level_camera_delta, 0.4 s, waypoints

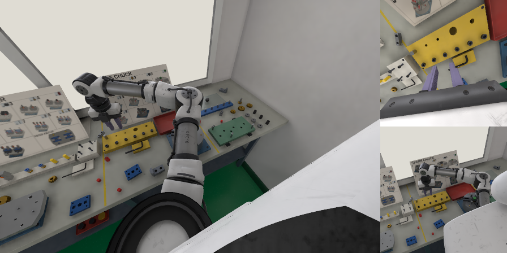R -358 462 405, 1 100 -1, 97 0 23, 28. Base. Head -26 49. Camera 1451, 0 75 66, 100 0 0

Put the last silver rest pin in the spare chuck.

R424510509501477501501 B500500500
